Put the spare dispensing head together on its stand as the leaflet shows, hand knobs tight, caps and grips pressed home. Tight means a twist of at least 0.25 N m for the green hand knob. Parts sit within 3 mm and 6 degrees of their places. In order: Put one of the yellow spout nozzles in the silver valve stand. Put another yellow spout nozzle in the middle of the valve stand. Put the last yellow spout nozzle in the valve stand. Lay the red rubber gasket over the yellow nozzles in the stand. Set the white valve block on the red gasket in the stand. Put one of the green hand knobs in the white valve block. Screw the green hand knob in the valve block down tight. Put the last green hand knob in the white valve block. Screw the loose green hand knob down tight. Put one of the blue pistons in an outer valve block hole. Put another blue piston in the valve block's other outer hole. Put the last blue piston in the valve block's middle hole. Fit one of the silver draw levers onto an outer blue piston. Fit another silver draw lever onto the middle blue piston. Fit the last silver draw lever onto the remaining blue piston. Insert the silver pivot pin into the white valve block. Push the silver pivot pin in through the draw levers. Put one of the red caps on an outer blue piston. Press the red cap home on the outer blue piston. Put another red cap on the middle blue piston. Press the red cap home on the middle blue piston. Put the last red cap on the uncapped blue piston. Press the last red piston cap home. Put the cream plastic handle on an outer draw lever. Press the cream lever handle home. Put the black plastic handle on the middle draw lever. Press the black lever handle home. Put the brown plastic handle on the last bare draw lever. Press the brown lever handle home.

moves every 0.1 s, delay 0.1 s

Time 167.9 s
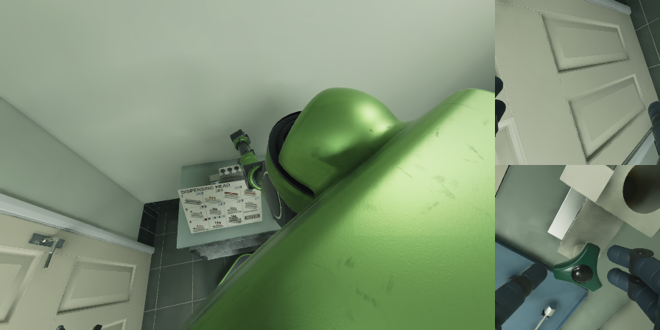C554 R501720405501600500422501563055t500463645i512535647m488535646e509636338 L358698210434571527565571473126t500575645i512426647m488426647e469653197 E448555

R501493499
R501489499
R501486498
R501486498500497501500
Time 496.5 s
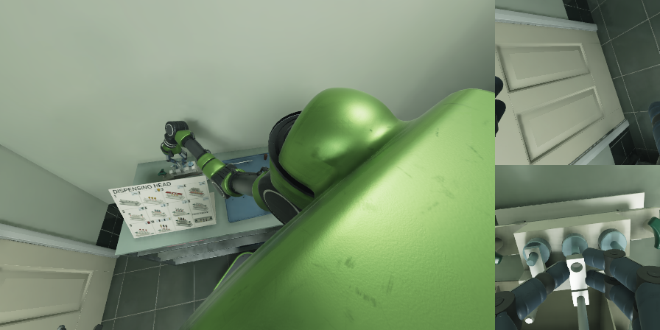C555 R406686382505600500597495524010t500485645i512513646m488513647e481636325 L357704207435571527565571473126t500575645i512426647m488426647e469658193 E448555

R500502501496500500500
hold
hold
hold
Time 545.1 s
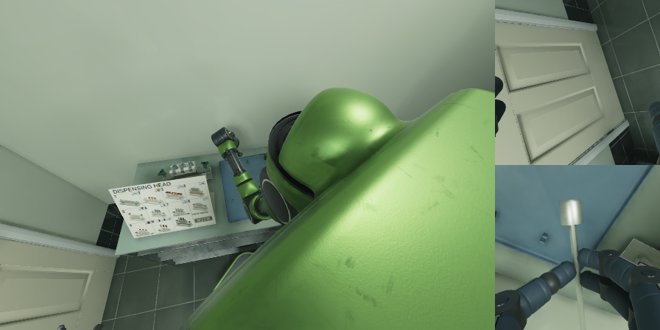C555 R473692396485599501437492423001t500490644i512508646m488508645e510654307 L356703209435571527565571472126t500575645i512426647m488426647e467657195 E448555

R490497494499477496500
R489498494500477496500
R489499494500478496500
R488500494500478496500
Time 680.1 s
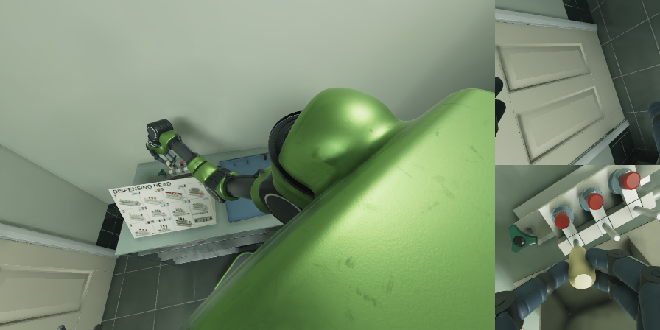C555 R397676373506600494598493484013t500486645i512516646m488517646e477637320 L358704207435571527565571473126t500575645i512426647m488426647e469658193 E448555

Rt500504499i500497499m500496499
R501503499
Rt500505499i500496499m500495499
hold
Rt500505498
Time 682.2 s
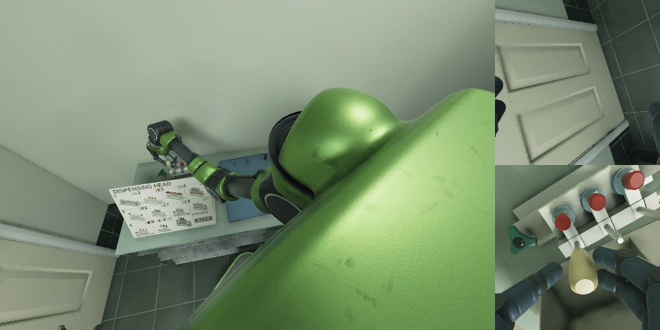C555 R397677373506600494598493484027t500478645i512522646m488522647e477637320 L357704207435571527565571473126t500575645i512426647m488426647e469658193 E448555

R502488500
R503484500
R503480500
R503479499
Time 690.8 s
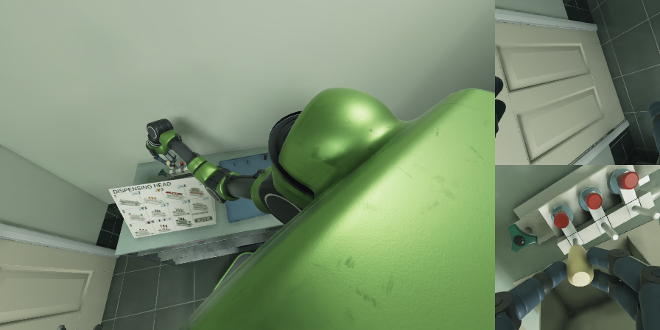C555 R397675372506600494598493484017t500482646i512517647m488517647e477637320 L357704207435571527565571473126t500575645i512426647m488426647e469658193 E448555

hold
R501499500t500506498i500495499m500495498
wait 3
R501498499
R502497499
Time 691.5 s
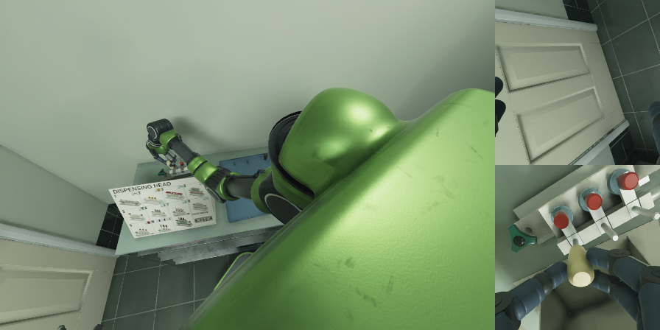C555 R397675373506600494598493484016t500484645i512516646m488517646e477637320 L358704207435571527565571473126t500575645i512426647m488426647e469659193 E448555

R502496499
R503495499
hold
hold
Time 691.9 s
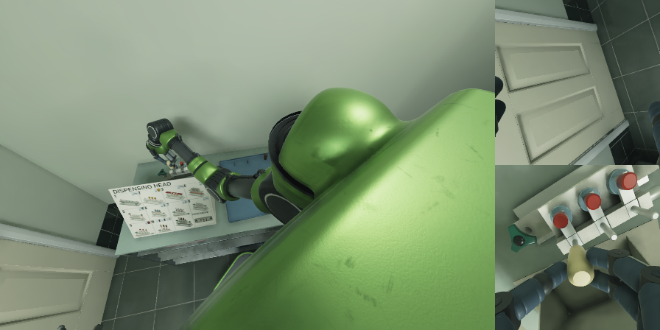C555 R397675372506600494598493484016t500483645i512516647m488516646e477637319 L358704207435571527565571473126t500575645i512426647m488426647e469659193 E448555

hold
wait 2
Rt500503499i500498499m500498499
Rt500499500i500499500m500500501
Rt500498500i500502500m500502500
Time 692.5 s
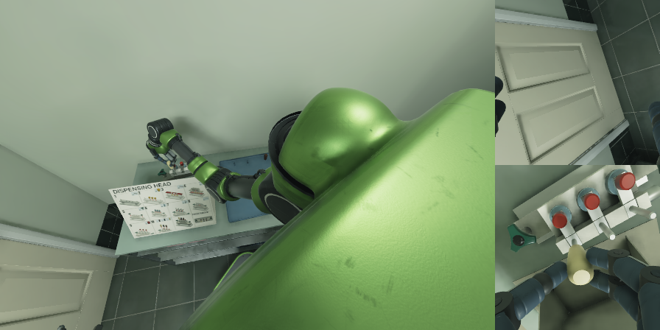C555 R398674372506600494598493484017t500483645i512517647m488517646e477637319 L358704207435571527565571473126t500575645i512426647m488426647e469658193 E448555

Rt500497500i500503500m500503500
Rt500496500i500505500m500504500
Rt500494500i500507500m500506500
Rt500495500
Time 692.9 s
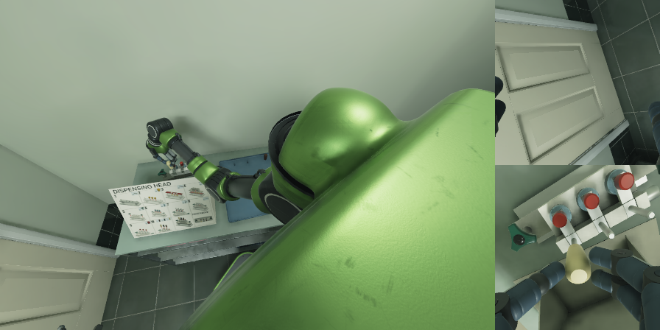C555 R397674373506600494598494484025t500478645i512521647m488521647e477637320 L357704207435571527565571473126t500575645i512426647m488426647e469659193 E448555

hold
Rt500498500
Rm500501500
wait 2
R501497499501500501500
R501493499502500502500
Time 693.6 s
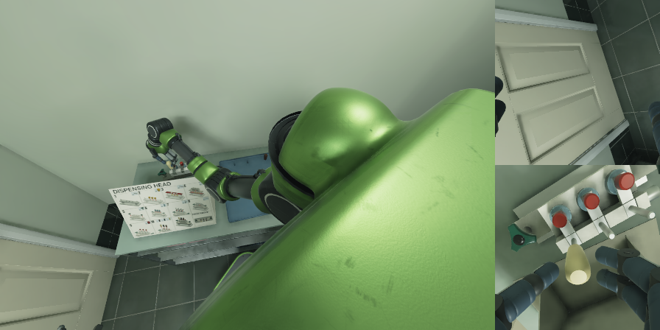C555 R397674372505600494598494484033t500474645i512524647m488524647e477637320 L357704207435571527565571473126t500575645i512426647m488426647e469658193 E448555

R501485498504500505500
R502477498505500507500
R504467498508500510500
R508461499509501511500
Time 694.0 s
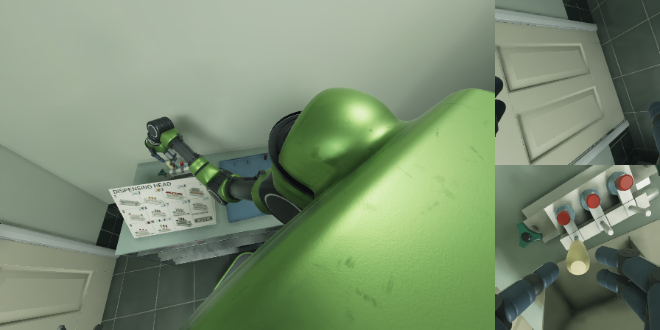C555 R398667372499600500599501484033t500474645i512524647m488524647e479639318 L358704207435571527565571473126t500575645i512426647m488426647e469658193 E448555

R520464505509503511500
R533473512508506510500
R545487518507507507500
R550499522505508505500
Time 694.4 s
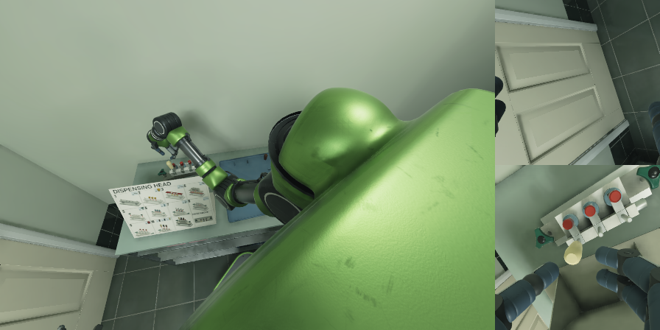C555 R406658376487599510597515480033t500474645i512524647m488524647e487645315 L358704207435571527565571473126t500575645i512426647m488426647e469659194 E448555

R552506522504508503500
R552509522504509502500
R552509521504509502500
R552509520504509501500
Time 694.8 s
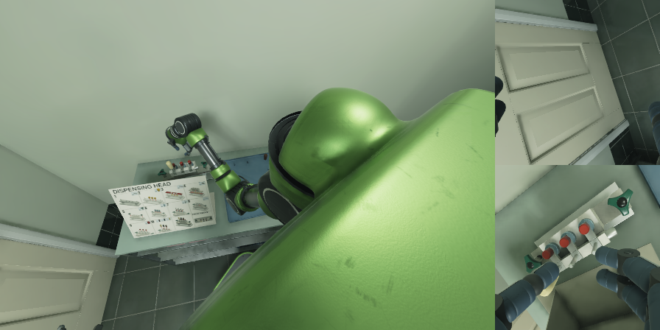C555 R422660383485598516594519471033t500474645i512524647m488524647e497650312 L357704207435571527565571473126t500575645i512426647m488426647e468659193 E448555

R552510519504508501500
R553513519503508500500
R553516518503508500500
R554517517502509499500
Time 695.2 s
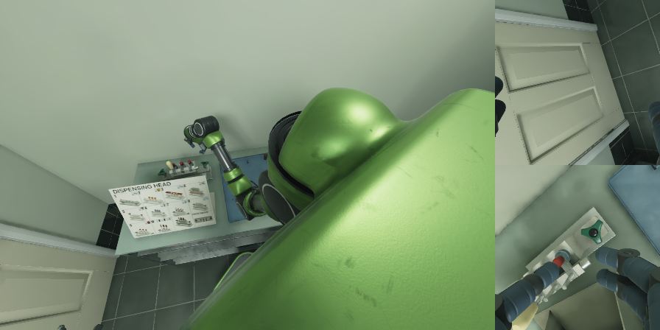C555 R439664390485597520591521463033t500474645i512524647m488524647e506653308 L357704207435571527565571473126t500575645i512426647m488426647e468659193 E448555

R554519517502509499500
R555519517502509498500
R554520515501508498500
R553519513501508498500
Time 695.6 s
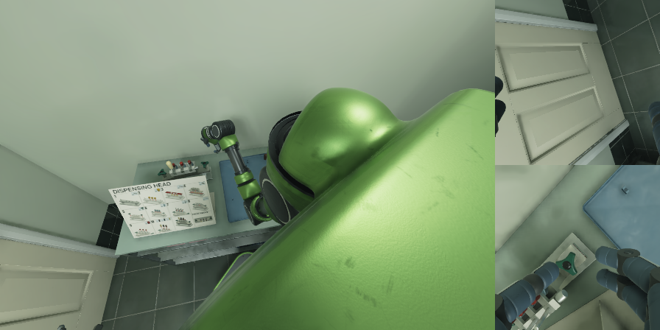C555 R457669398489597524587521454033t500474645i512524647m488524647e513655305 L356703209435571527565571472126t500575645i512426647m488426647e467657195 E448555

R551520512501509498500
R551520513501509498500
R551520514500509498500
R551520515500509498500
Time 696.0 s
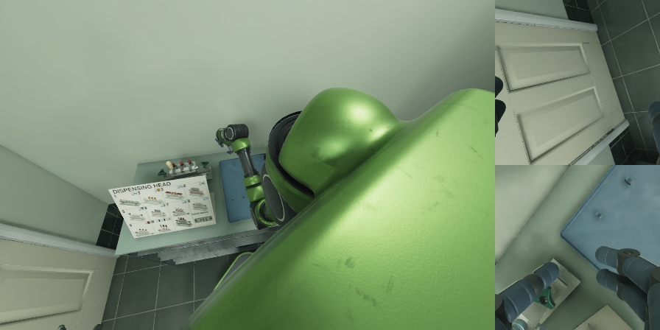C555 R474676402493597525582520446033t500474645i512524647m488524647e517656302 L356703209435571527565571472126t500575645i512426647m488426647e467657195 E448555

R551520515500510498500
R552520515500510498500
R553519515500510498500
R553517516500509498500
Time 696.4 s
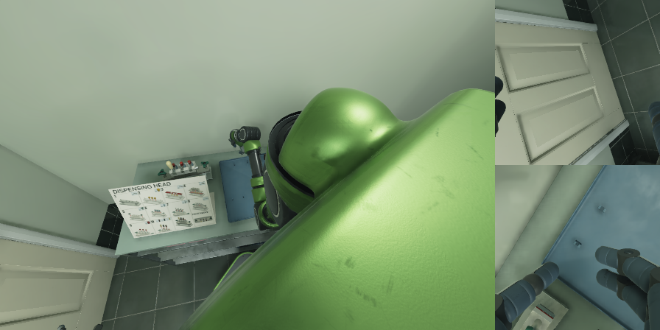C555 R490683407497597525576518438033t500474645i512524647m488524647e520656301 L356703210435571527565571472126t500575645i512426647m488426647e467657195 E448555

R552516517499509498500
R551515518499510499500
R551515519499510499500
R551516518499510499500
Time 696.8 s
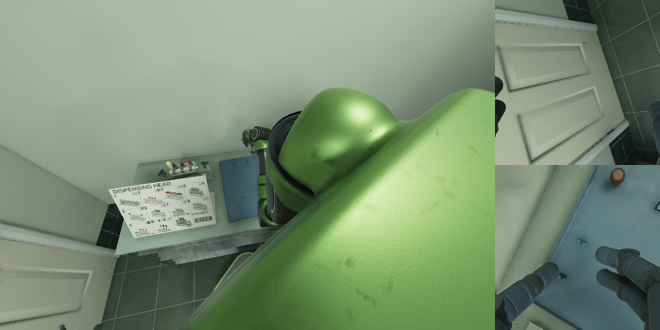C555 R507688413501597524569516430033t500474645i512524647m488524647e522656304 L356703210435571527565571472126t500575645i512426647m488426647e467657195 E448555

R551515517499509498500
R550514516498509498500
R551514517497510499500
R552515517496510500500
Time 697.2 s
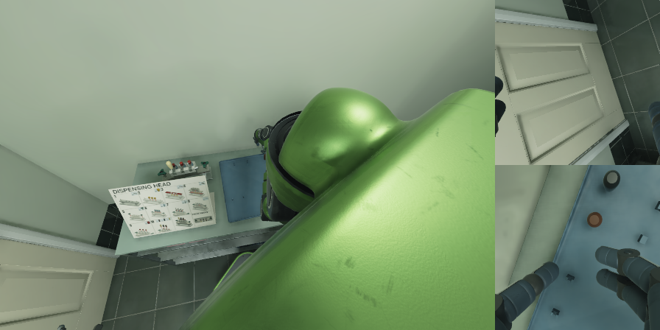C555 R524694419505598521562514422033t500474645i512524647m488524647e525654309 L356703209435571527565571472126t500575645i512426647m488426647e467657195 E448555

R552516518495510500500
R551518518493509500500
R543523515490508501500
R533529511488506502500
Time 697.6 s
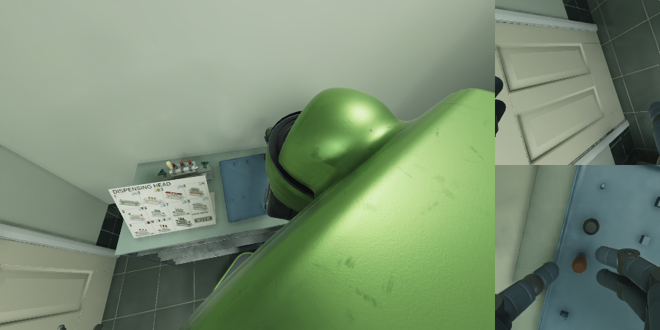C555 R540700425506599513553508416033t500474645i512524647m488524647e530651318 L356703210435571527565571472126t500575645i512426647m488426647e467657195 E448555

R520531506487504502500
R510529502488502502500
R504521500491500502500
R501513498494500501500
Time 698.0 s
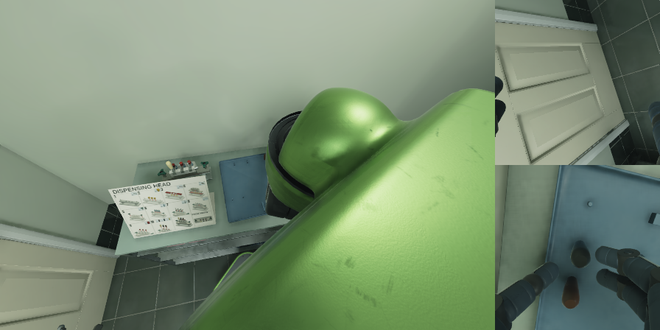C555 R545710426504600499550497413033t500474645i512524647m488524647e533646328 L356703209435571527565571472126t500575645i512426647m488426647e467657195 E448555

R500506498497500501500
hold
hold
hold
hold
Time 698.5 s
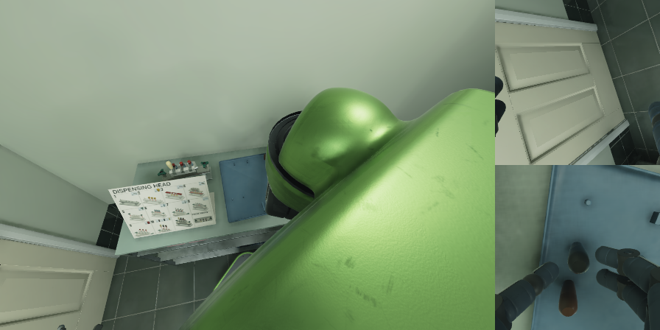C555 R545712426503600496550495414033t500474645i512524647m488524647e534645330 L356703209435571527565571472126t500575645i512426647m488426647e467657195 E448555

hold
hold
R499499498
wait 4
R498502498
R497506497499500500500
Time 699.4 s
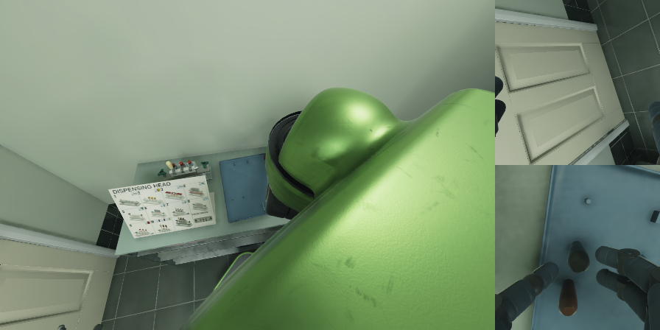C555 R545712426503600496550495414033t500474645i512524647m488524647e534645329 L356703209435571527565571472126t500575645i512426647m488426647e467657195 E448555

R497511497
R499513498
R500512499
R500510500
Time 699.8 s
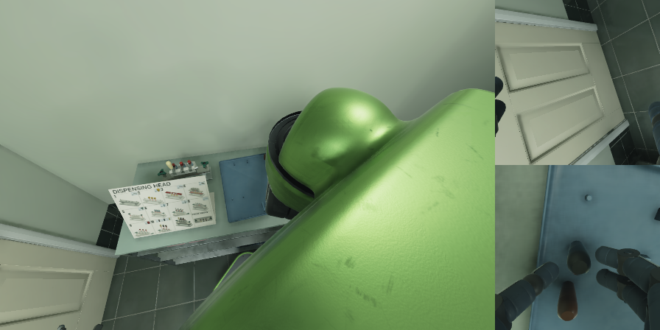C555 R544716426503600495550494414033t500474645i512524647m488524647e534644330 L356703209435571527565571472126t500575645i512426647m488426647e467657195 E448555

R500507500
R500505499
hold
hold
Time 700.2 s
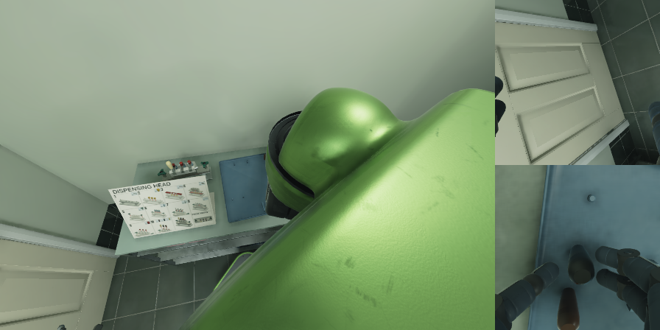C555 R544718426503600495550494414033t500474645i512524647m488524647e534644331 L356703209435571527565571472126t500575645i512426647m488426647e467657195 E448555

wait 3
R501500499t500502500i500498500m500499500
Rt500505499i500495499m500496499
Rt500507500i500495500m500493500
Rt500504500i500495500m500495500
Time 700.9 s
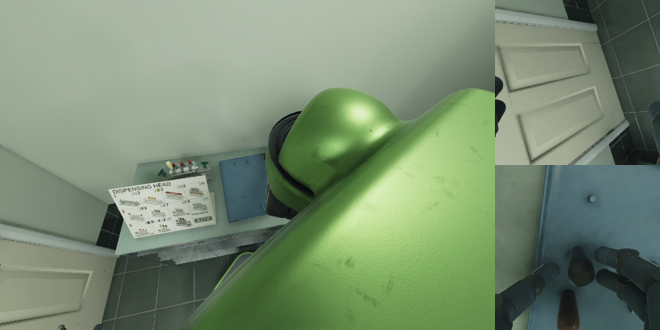C555 R544719426503600495550494414028t500477645i512522646m488522646e534644331 L356703209435571527565571472126t500575645i512426647m488426647e467657195 E448555

Rt500504500i500496500m500496500
Rt500504500i500495500m500496500
Rt500504500i500495500m500496500
Rt500502500i500498500m500498500
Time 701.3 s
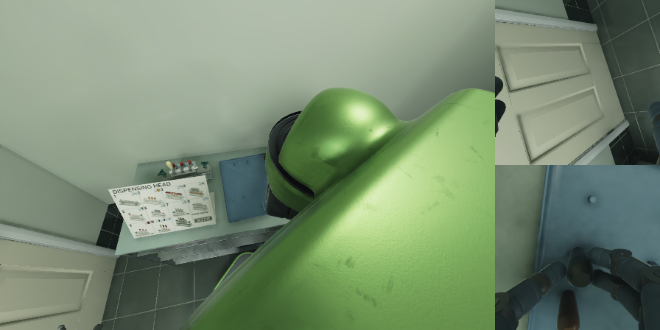C555 R544719426503600495550494414018t500482645i512517647m488517646e534644331 L356703209435571527565571472126t500575645i512426647m488426647e467657195 E448555

Rt500504498i500497498m500496498
Rt500505497i500497498
Rt500507497i500495498m500495498
Rt500506498m500495499
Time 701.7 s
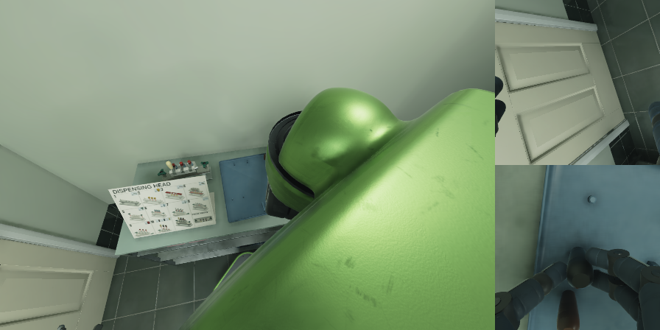C555 R544719426503600495550494414015t500484644i512516646m488517646e534644331 L356703209435571527565571472126t500575645i512426647m488426647e467657195 E448555

hold
Rt500505499
hold
hold
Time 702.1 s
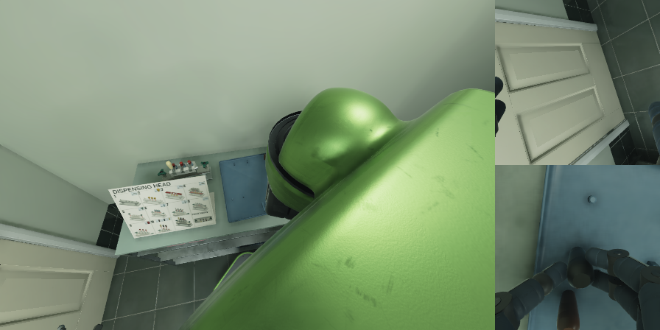C555 R544719426503600495550494414015t500484645i512515646m488516646e534644331 L356703209435571527565571472126t500575645i512426647m488426647e467657195 E448555

R501497498502500500500
R501494498503500499500
R500487498506500499500
R500480498509499498500
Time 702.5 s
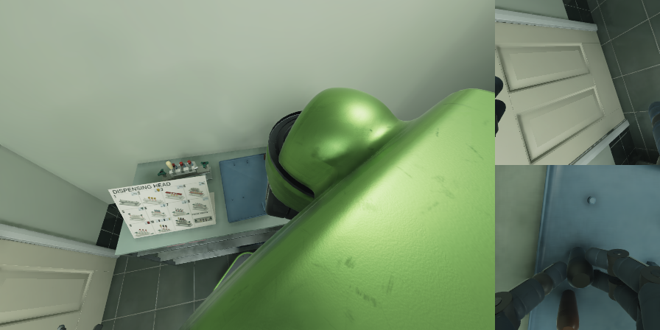C555 R544717426503600498550496414015t500484645i512515646m488516646e533645329 L356703209435571527565571472126t500575645i512426647m488426647e467657195 E448555

R499470496512499497500
R499462495515500497500
R495455494517500497500
R490452494517499497500
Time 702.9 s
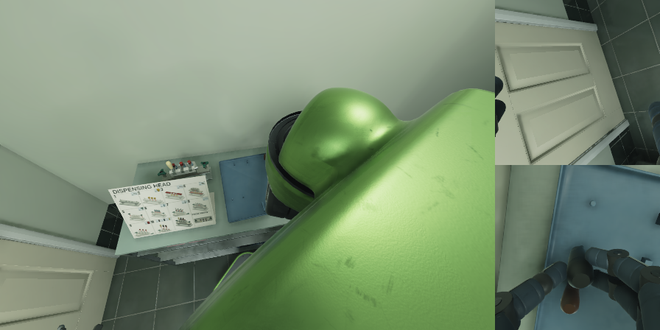C555 R544707425506599513551508414015t500484645i512515646m488516646e531650318 L356703209435571527565571472126t500575645i512426647m488426647e467657195 E448555

R481453492514497497500
R473457489510495498500
R464465486506494500500
R458471484504493501500
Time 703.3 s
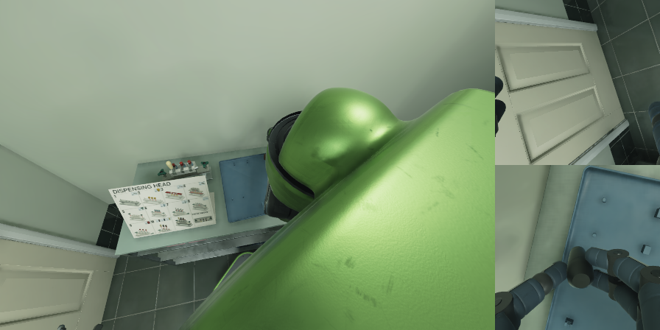C555 R536693423508596526555518418015t500484645i512515646m488516646e528654310 L356703210435571527565571472126t500575645i512426647m488426647e467657195 E448555

R454476483502492501500
R453479482501492501500
R452481482500491501500
R451482482500491501500
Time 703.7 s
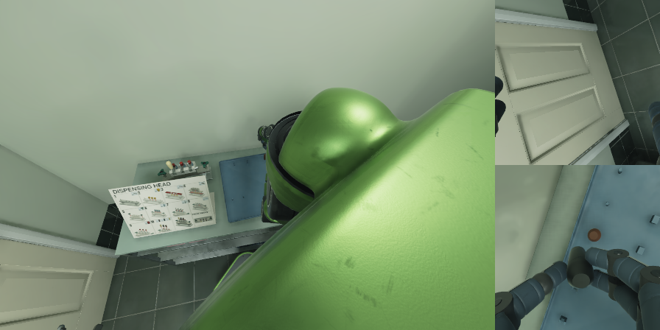C555 R521685418505596529561520424015t500484645i512515646m488516646e525655304 L356703210435571527565571472126t500575645i512426647m488426647e467657195 E448555

R450482482499491501500
R448482482499491501500
R447482482498491502500
R447481482498491502500
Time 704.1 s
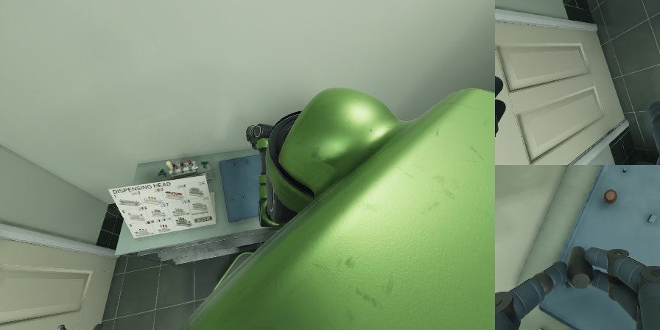C555 R504680412501596528569520430015t500484645i512515646m488516646e522656302 L356703210435571527565571472126t500575645i512426647m488426647e467657195 E448555

R448481482498491502500
R449480482498491501500
R449481483498491501500
R449483483497492501500
